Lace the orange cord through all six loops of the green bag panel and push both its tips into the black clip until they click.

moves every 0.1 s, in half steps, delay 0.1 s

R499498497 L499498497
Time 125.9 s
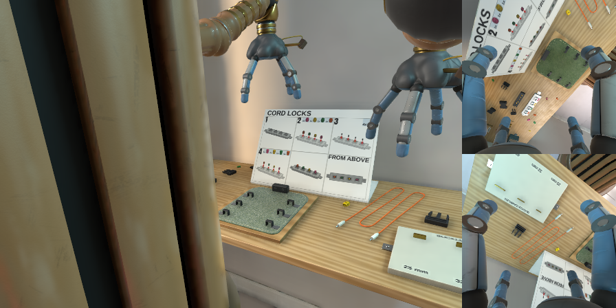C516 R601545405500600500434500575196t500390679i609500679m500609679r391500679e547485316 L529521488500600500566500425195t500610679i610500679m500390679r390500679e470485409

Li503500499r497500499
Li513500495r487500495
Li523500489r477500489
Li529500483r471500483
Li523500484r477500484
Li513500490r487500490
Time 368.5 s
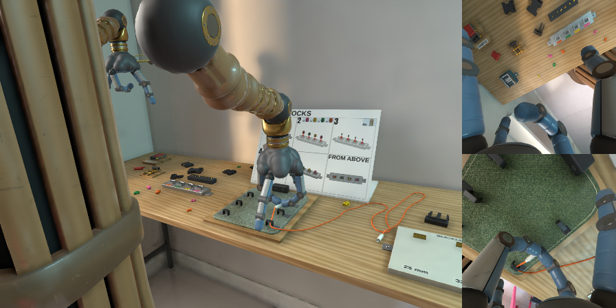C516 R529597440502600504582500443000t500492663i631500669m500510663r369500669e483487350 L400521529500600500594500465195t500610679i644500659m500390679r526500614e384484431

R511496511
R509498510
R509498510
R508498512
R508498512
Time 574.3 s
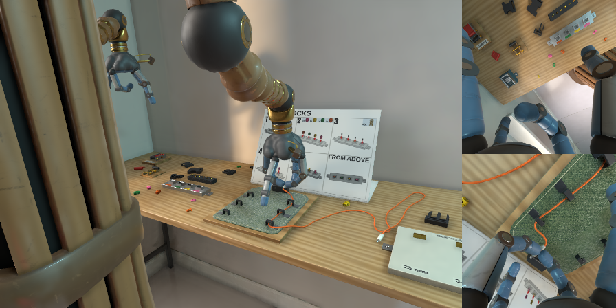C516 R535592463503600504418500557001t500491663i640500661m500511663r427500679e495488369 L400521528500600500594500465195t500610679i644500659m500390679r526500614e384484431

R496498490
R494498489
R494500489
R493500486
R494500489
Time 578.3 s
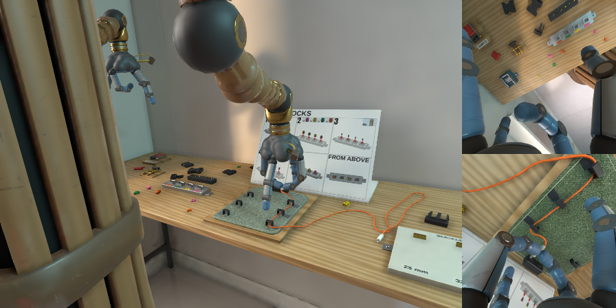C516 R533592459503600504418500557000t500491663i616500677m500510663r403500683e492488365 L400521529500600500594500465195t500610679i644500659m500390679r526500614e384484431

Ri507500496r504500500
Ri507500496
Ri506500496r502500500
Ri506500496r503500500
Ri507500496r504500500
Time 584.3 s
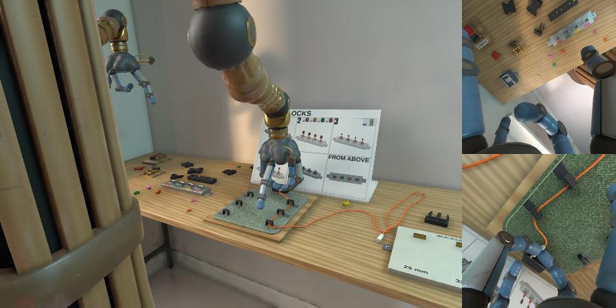C516 R533597468503600504418500557000t500491663i640500660m500510663r432500679e497487374 L400521529500600500594500465195t500610679i644500659m500390679r526500614e384484431

R495506502
R496506500
R496508500
R497508501
R499504502
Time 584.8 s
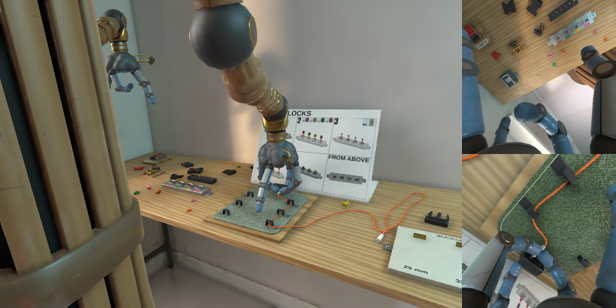C516 R532600469503600504418500557000t500491663i640500660m500510663r432500679e497487376 L400521529500600500594500465195t500610679i644500659m500390679r526500614e384484431

R500502500
hold
hold
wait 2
R499500497
R501500498
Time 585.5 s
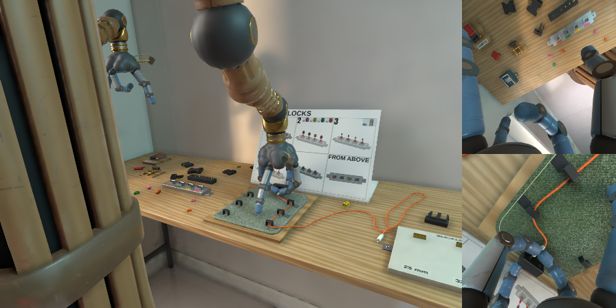C516 R532601469503600504418500557000t500491663i640500660m500510663r432500679e498487376 L400521528500600500594500465195t500610679i644500659m500390679r526500614e384484431

hold
R502498501
hold
R500498500
R502498501
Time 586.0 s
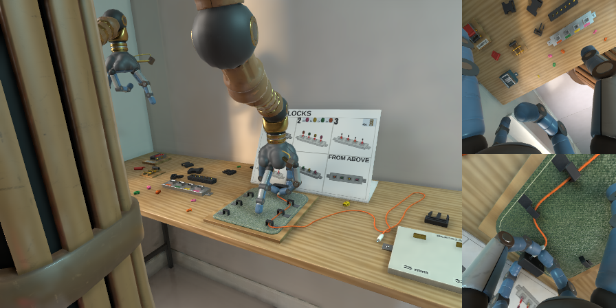C516 R532601470503600504418500557000t500491663i640500660m500510663r432500679e498487377 L400521529500600500594500465195t500610679i644500659m500390679r526500614e384484431

hold
hold
R502500501
hold
R502498501
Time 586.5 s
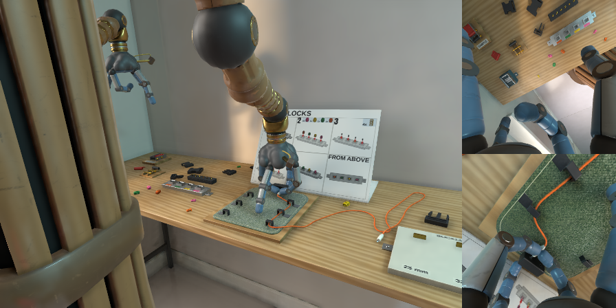C516 R532601470503600504418500557000t500491663i640500660m500510663r432500679e498487377 L400521529500600500594500465195t500610679i644500659m500390679r526500614e384484431

R502498501
hold
R504498501
hold
R503498503
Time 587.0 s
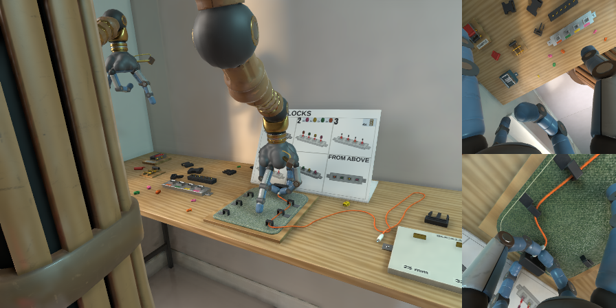C516 R532601470503600504418500557000t500491663i640500660m501510663r432500679e498487378 L400521528500600500594500465195t500610679i644500659m500390679r526500614e384484431

hold
hold
hold
R503498503
hold
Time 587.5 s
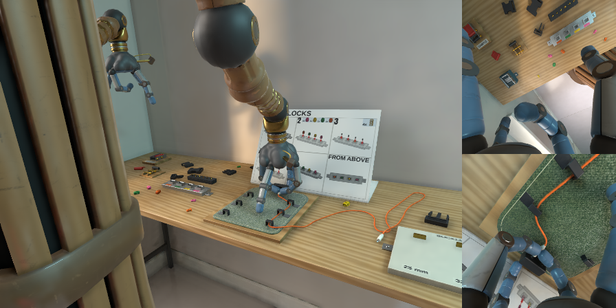C516 R533601470503600504418500557000t500491663i640500660m501510663r432500679e499486378 L400521528500600500594500465195t500610679i644500659m500390679r526500614e384484431

hold
R503498503
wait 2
R502498505
hold
R503498503
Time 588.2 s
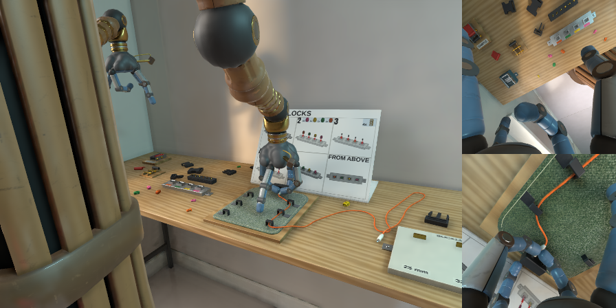C516 R533601471503600504418500557000t500491663i640500660m502510663r432500679e499486379 L400521528500600500594500465195t500610679i644500659m500390679r526500614e384484431

hold
hold
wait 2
R502498505
R504498506
R504498506
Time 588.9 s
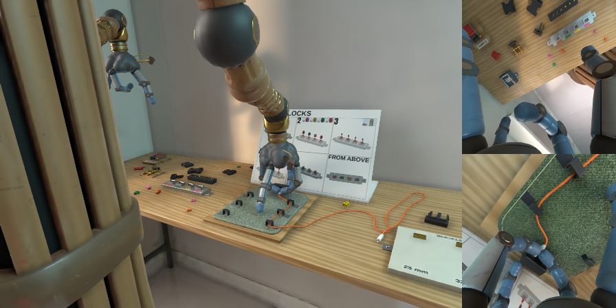C516 R533601471503600504418500557000t500491663i640500660m502510663r432500679e499486379 L400521528500600500594500465195t500610679i644500659m500390679r526500614e384484431

R504498506
hold
R504498506
hold
R504498506
R503498508
hold
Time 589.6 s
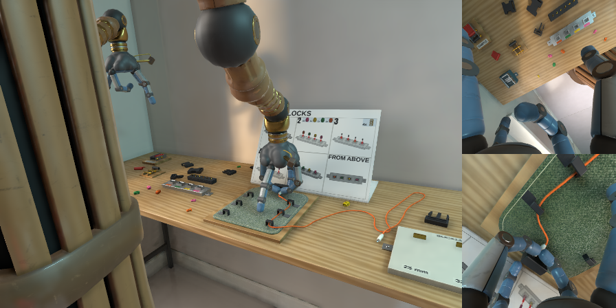C516 R533601471503600504418500557000t500491662i640500660m503510663r432500679e499486379 L400521528500600500594500465195t500610679i644500659m500390679r526500614e384484431

R505498509
hold
hold
R505498509
hold
hold
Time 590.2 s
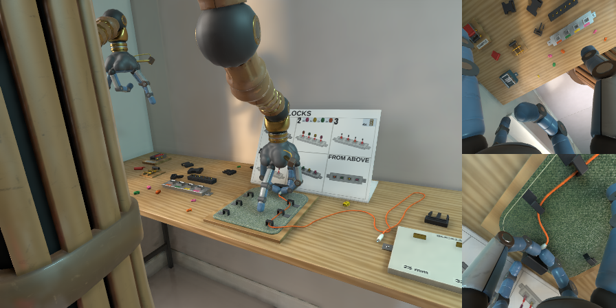C516 R534601472503600504418500557000t500491662i640500660m504510662r432500679e500486380 L400521528500600500594500465195t500610679i644500659m500390679r526500614e384484431

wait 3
R505498509
hold
R507496509
hold
hold
R505498509
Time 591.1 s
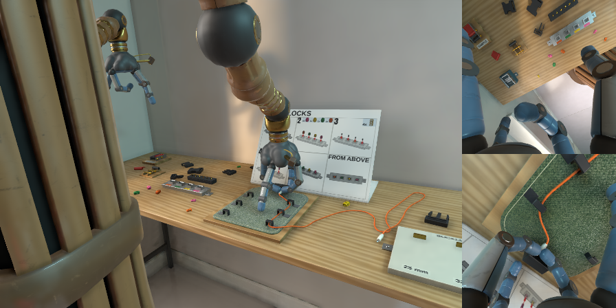C516 R534601472503600504418500557000t500491662i640500660m505510662r432500679e500486380 L400521528500600500594500465195t500610679i644500659m500390679r526500614e384484431

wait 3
R504498506r499499500
hold
R506496507m497492494r498499500
hold
hold
R504498506
R503498503
R501498503
R500498500r500501500
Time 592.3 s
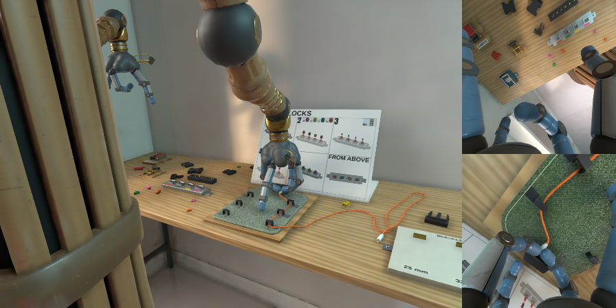C516 R534601473503600504418500557000t500492662i640500660m506510662r433500679e500486381 L400521528500600500594500465195t500610679i644500659m500390679r526500614e384484431

R498498499
R497498497
hold
R496498494
hold
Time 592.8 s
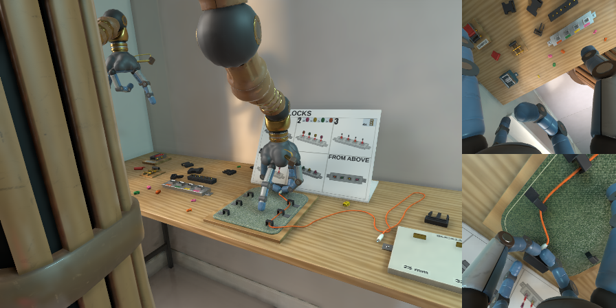C516 R534600473503600504418500557000t500492662i640500660m505510662r433500679e500486380 L400521529500600500594500465195t500610679i644500659m500390679r526500614e384484431

R497500492
R495500491
R493500491
R493500491
R494500489
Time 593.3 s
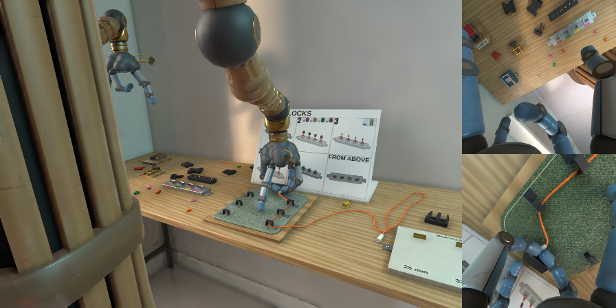C516 R534600472504600505418500557000t500491663i640500660m503510663r433500679e499486379 L400521529500600500594500465195t500610679i644500659m500390679r526500614e384484431

R494498489
R494498489
hold
hold
hold
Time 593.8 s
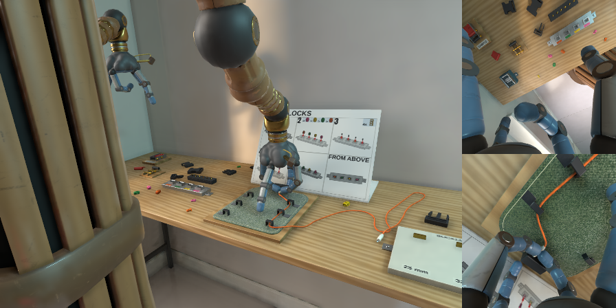C516 R533600471503600505418500557000t500492662i640500660m500511663r433500679e499486378 L400521529500600500594500465195t500610679i644500659m500390679r526500614e384484431

hold
hold
R498500495t500505495m502494496
R499500497t500505496
hold
R500500500
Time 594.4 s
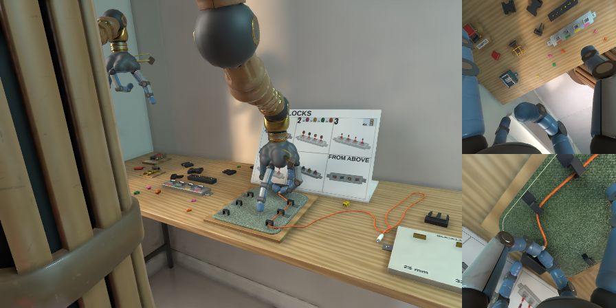C516 R533600471503600504418500557000t500492662i640500660m500511663r433500679e499486378 L400521528500600500594500465195t500610679i644500659m500390679r526500614e384484431

hold
Rt500503498m501497498
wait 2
Rt500498500m500501500
hold
Rm500502501
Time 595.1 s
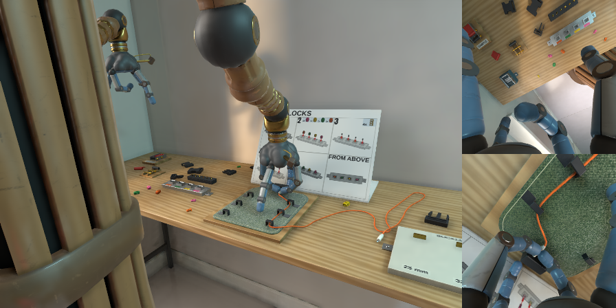C516 R533600471503600504418500557001t500491663i640500660m500511663r433500679e499486379 L400521528500600500594500465195t500610679i644500659m500390679r526500614e384484431

Rt500498500m500503502
R501498498
Rt500498500m500503502
Rt500498500m500503502
Rm500503502
Rt500498500m500503502
Rt500498500m500503502
Rm500503502
Rt500498501m500503502
Rm500503502
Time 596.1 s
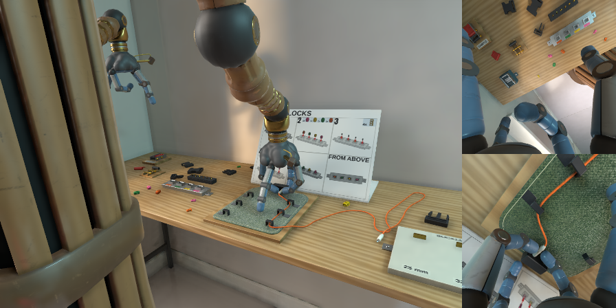C516 R533600471503600504418500557014t500485663i640500660m500519668r433500679e499486379 L400521529500600500594500465195t500610679i644500659m500390679r526500614e384484431

R499492497t500498501m500503502
R499484497m500503502
R500476496t500498501m500503502
R500472496m500503502
R500470494t500498501m500503502
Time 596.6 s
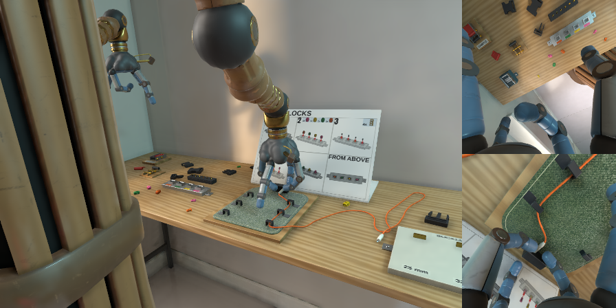C516 R533597471503600505418500557021t500482664i640500660m500523671r433500679e498487377 L400521529500600500594500465195t500610679i644500659m500390679r526500614e384484431

R500468494m500503502
R501470492497500501500t500498500m500503501
R504470489t500498500m500503501
R505472487497500501500t500498500m500503501
R506474485t500498500m500503501
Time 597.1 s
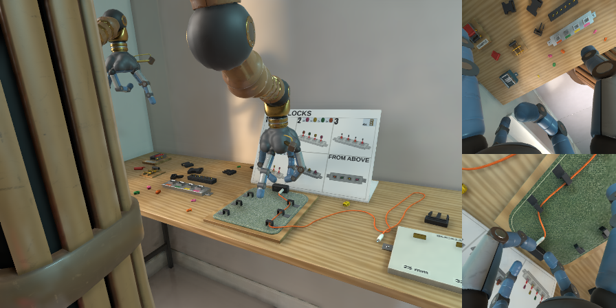C516 R534588469503600503418500557028t500480665i640500660m500527673r433500679e496487373 L400521529500600500594500465195t500610679i644500659m500390679r526500614e384484431

R508478480497500503500t500498500m500503501
R510482476t500498500m500503501
R510484474497500501500t500498500m500503501
R510486474497500501500t500498500m500503501
R508488480497500503500t500498500m500503501
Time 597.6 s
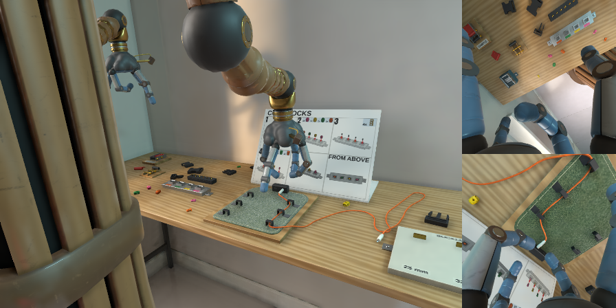C516 R536583463501600501418500557035t500477665i640500660m500531674r433500679e495488369 L400521528500600500594500465195t500610679i644500659m500390679r526500614e384484431

R507490488t500498500m500504501
R503494493t500498500m500504501
Rt500498500
Rt500498500m500504501
Rt500498500
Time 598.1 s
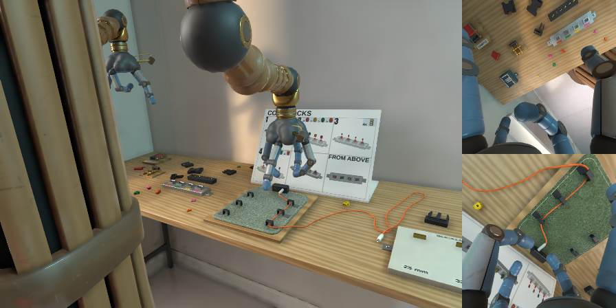C516 R537581461500600500418500557043t500473665i640500660m500536676r433500679e495488368 L400521529500600500594500465195t500610679i644500659m500390679r526500614e384484431

R501500496t500491501i502500500m500500491r467500501
R506500490500502500500t500487508m500505498r424500481
R512500481t500484513m500511505r430500479
R518500471502502501500t500484511i503500498m500517509r457500479
R523502464503504503500t500484505m500517505r485500489
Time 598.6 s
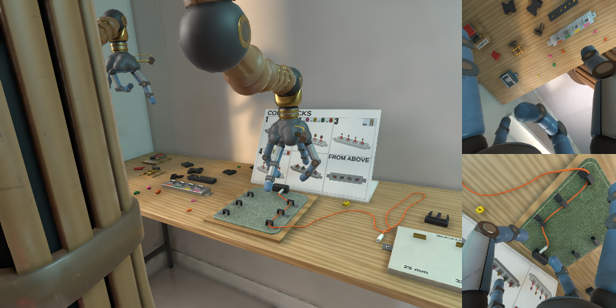C516 R539582458500600500418500558068t500457675i643500660m500545676r363500665e494488367 L400521529500600500594500465195t500610679i644500659m500390679r526500614e384484431

R525502460503504503500t500483501m500517501
R526500461501504503500t500482500m500518500
R525500460501504503500t500480501m500519500
R526502461502504501500t500480501m500519500
R524502462502504501500t500481501m500518500
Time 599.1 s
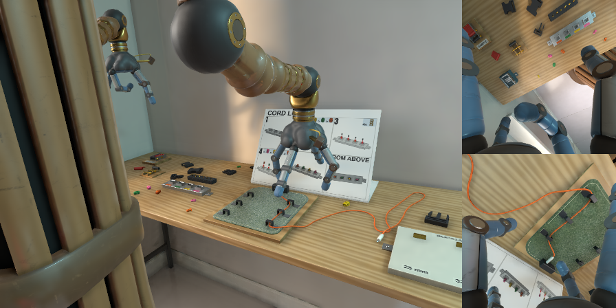C516 R546582448497600502421496561124t500428679i646500658m500572679r354500658e492488362 L400521528500600500594500465195t500610679i644500659m500390679r526500614e384484431

R525502460501504503500t500482500m500518500
R525502458501504503500t500482500m500518500
R525500460503504503500t500485499m500514499
R526500463
R526500463502502501500t500497500
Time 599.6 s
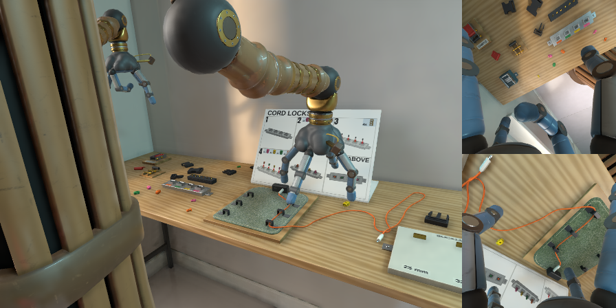C516 R553583437495600505423493563178t500400679i646500658m500597679r354500658e490488358 L400521528500600500594500465195t500610679i644500659m500390679r526500614e384484431

R526502461501504503500t500501500
R525502460501504503500m500501500
R525502460502504501500
R525502460502504501500
R526500461501504503500
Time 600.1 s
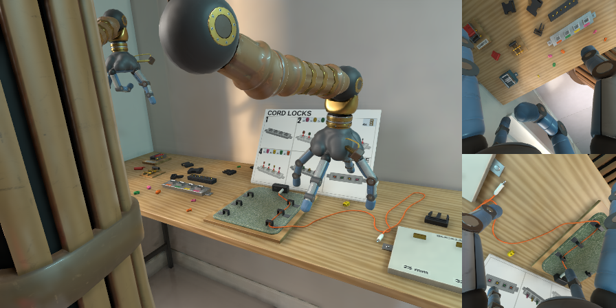C516 R561584427493600507425490566180t500401679i646500658m500600679r354500658e489488356 L400521529500600500594500465195t500610679i644500659m500390679r526500614e384484431

R525500465501504503500
R518500471502504501500
R513500477
R507498488
R501498496500500500500
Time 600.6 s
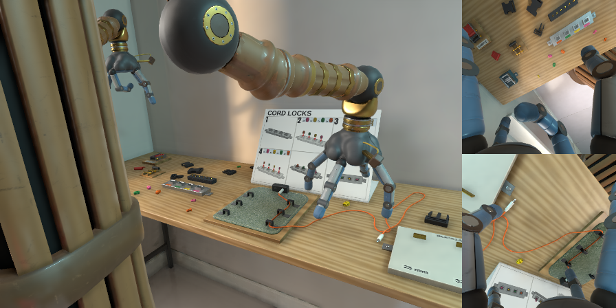C516 R566584420492599508427488568180t500401679i646500658m500600679r354500658e489488355 L400521528500600500594500465195t500610679i644500659m500390679r526500614e384484431

hold
hold
R501504498
R501512496
R502520494
R504524495
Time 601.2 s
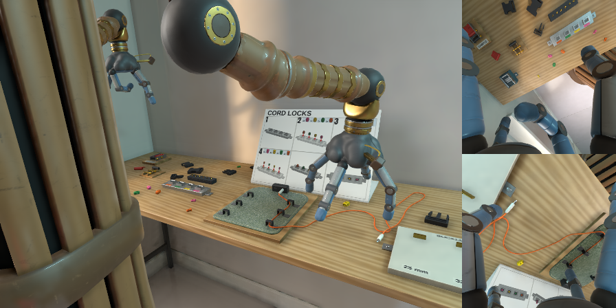C516 R567586419492599508427488567180t500401679i646500658m500600679r354500658e490488356 L400521528500600500594500465195t500610679i644500659m500390679r526500614e384484431

R506526496
R504526495
R501526496
R501524498
R499520497
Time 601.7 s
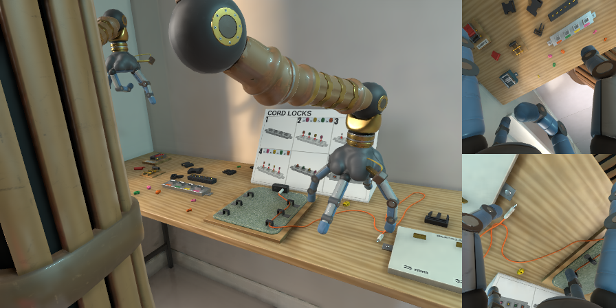C516 R568594419491599508427488567180t500401679i646500658m500600679r354500658e492488358 L400521528500600500594500465195t500610679i644500659m500390679r526500614e384484431

R499514497
R498508499500500500500
hold
hold
R499498497
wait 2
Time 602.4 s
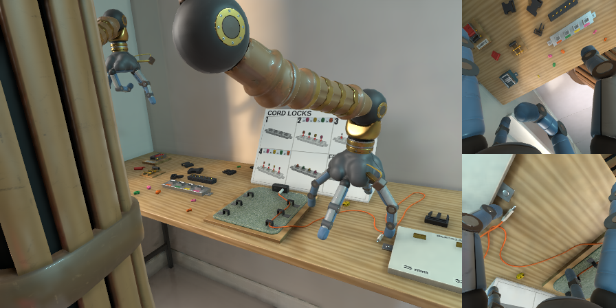C516 R568597419491599508427488568180t500401679i646500658m500600679r354500658e493488359 L400521528500600500594500465195t500610679i644500659m500390679r526500614e384484431

R500500500
R500502500
R500504500
R500504500
R500502500
R500502500
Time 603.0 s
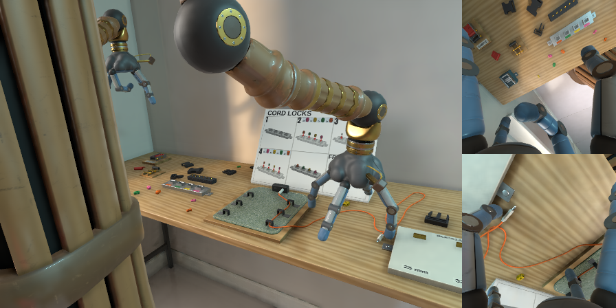C516 R568598419491599508427488568180t500401679i646500658m500600679r354500658e494488360 L400521528500600500594500465195t500610679i644500659m500390679r526500614e384484431

R500504500
hold
R500500500
hold
R498500499
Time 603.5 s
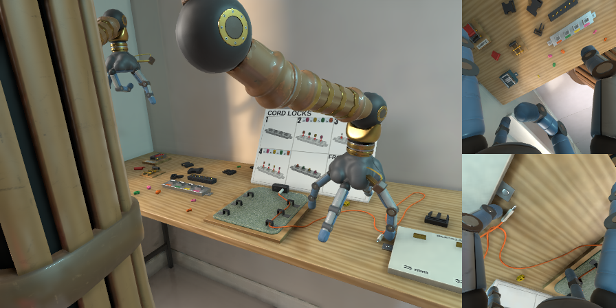C516 R568598419491599508427488568180t500401679i646500658m500600679r354500658e494488360 L400520528500600500594500465195t500610679i644500659m500390679r526500614e384484431

hold
hold
R498498499
R495498502
R491500505
R491500507
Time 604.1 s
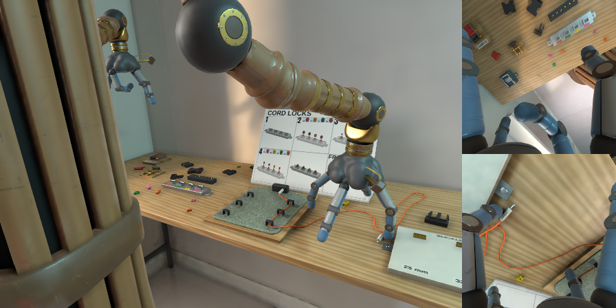C516 R567599420491599508427488567180t500401679i646500658m500600679r354500658e494488360 L400520528500600500594500465195t500610679i644500659m500390679r526500614e384484431

R493498508
R493498508
R491498507
R491498507
R490500509
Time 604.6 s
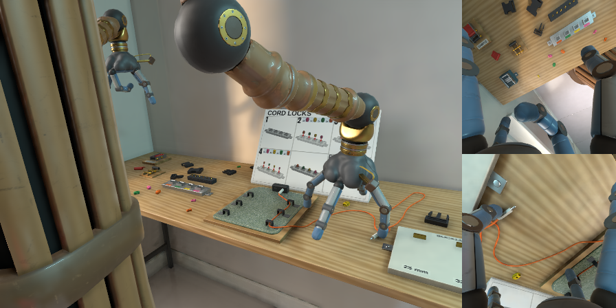C516 R565599422491599508427488568180t500400679i646500658m500600679r354500658e494488360 L400521528500600500594500465195t500610679i644500659m500390679r526500614e384484431

R490500509
R493498508
R493498508
R493498508
R491498507
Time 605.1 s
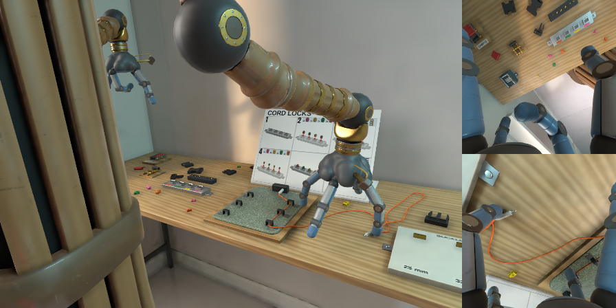C516 R563599425491599508427488568180t500400679i646500658m500600679r354500658e494488360 L400521528500600500594500465195t500610679i644500659m500390679r526500614e384484431

R491498507
R491500507
R491500505
R494498504
hold
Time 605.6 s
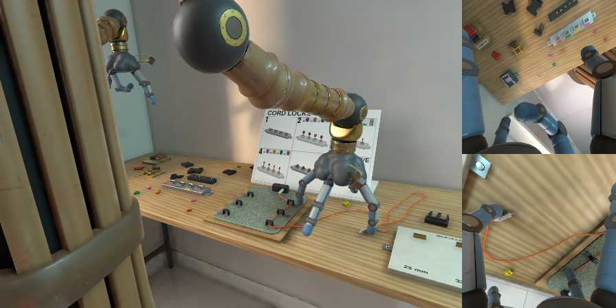C516 R561599427491599508427488568180t500400679i646500658m500600679r354500658e493488360 L400521528500600500594500465195t500610679i644500659m500390679r526500614e384484431

hold
R498500499
hold
hold
hold
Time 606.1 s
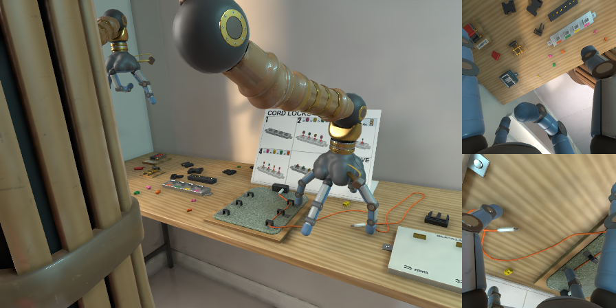C516 R561599427491599508427488568180t500400679i646500658m500600679r354500658e493488360 L400521528500600500594500465195t500610679i644500659m500390679r526500614e384484431

hold
hold
hold
hold
hold
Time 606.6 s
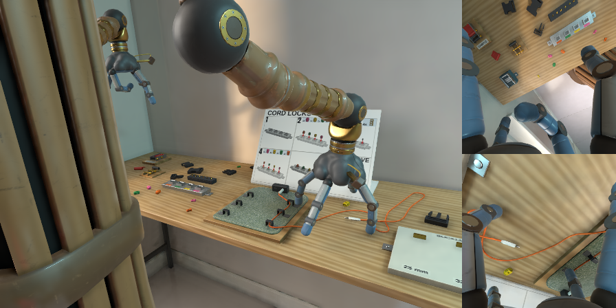C516 R561599427491599508427488568180t500400679i646500658m500600679r354500658e493488360 L400521528500600500594500465195t500610679i644500659m500390679r526500614e384484431

hold
hold
hold
hold
hold
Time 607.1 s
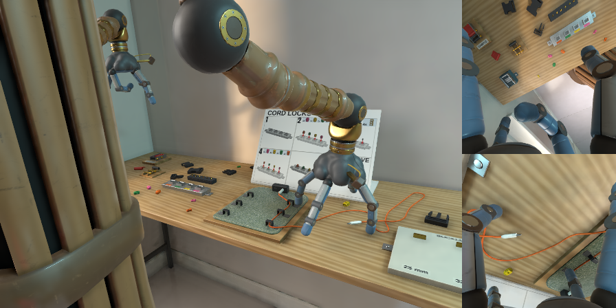C516 R561599427491599508427488568180t500400679i646500658m500600679r354500658e493488360 L400521528500600500594500465195t500610679i644500659m500390679r526500614e384484431

hold
hold
hold
hold
hold
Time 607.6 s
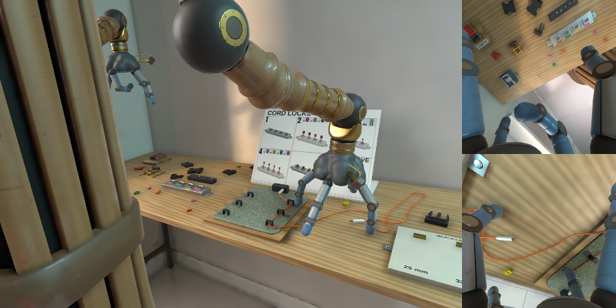C516 R561599427491599508427488568180t500400679i646500658m500600679r354500658e493488360 L400521528500600500594500465195t500610679i644500659m500390679r526500614e384484431

hold
hold
hold
hold
hold
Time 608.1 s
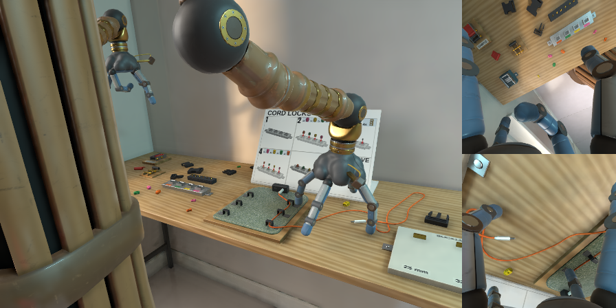C516 R561599427491599508427488568180t500400679i646500658m500600679r354500658e493488360 L400521528500600500594500465195t500610679i644500659m500390679r526500614e384484431

hold
hold
hold
hold
hold
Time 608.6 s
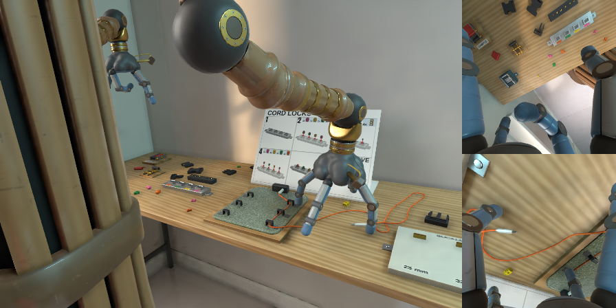C516 R561599427491599508427488568180t500400679i646500658m500600679r354500658e493488360 L400521528500600500594500465195t500610679i644500659m500390679r526500614e384484431

R501498498m500499500
R501494498500502500500t500506500m500493500
R501488496498504499500t500512500m500488500
R501482496499504497500m500487500
R503478497499504497500t500507500m500487500
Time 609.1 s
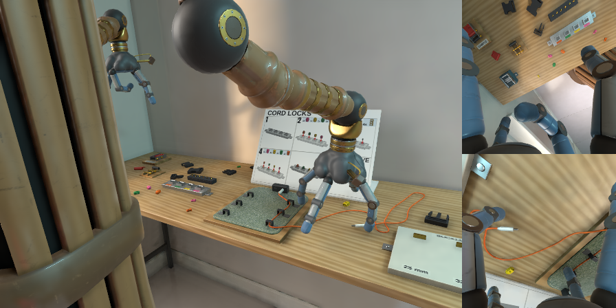C516 R561597427492599508428489569163t500409679i646500658m500591679r354500658e493488360 L400521528500600500594500465195t500610679i644500659m500390679r526500614e384484431

R504478495497508497500t500504500m500487500
R506480496497510497500t500504500m500487500
R511488494496514499500t500506500m500487500
R516494491496520499500t500508500m500488500
R516496491498522499500t500509500m500488500
